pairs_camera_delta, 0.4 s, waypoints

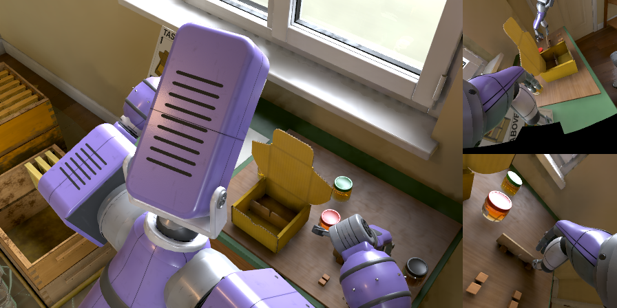R 328 254 1140, 16 78 61, 66 -54 52, 23, tips 15 28 124, 21 66 125, 4 66 126, -13 66 121. L -39 -32 1318, 0 69 72, -92 -29 28, 73, tips 15 -3 124, 21 -90 125, 4 -91 125, -12 -91 122. Base. Camera 1071, 0 -69 -72

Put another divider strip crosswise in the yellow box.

R: position x=+0 y=+18 z=+18 rotation rx=+0.1 ry=+0.0 rz=+0.0 grip=-1 thumb thumb_x=+0 thumb_y=+0 thumb_z=+0 index index_x=+0 index_y=+0 index_z=+0 middle middle_x=+0 middle_y=+0 middle_z=+0 ring ring_x=+0 ring_y=+0 ring_z=+0 | L: grip=+1 thumb thumb_x=+0 thumb_y=+1 thumb_z=+1 index index_x=+0 index_y=+0 index_z=+0 middle middle_x=+0 middle_y=+1 middle_z=+0 ring ring_x=+0 ring_y=+0 ring_z=+0
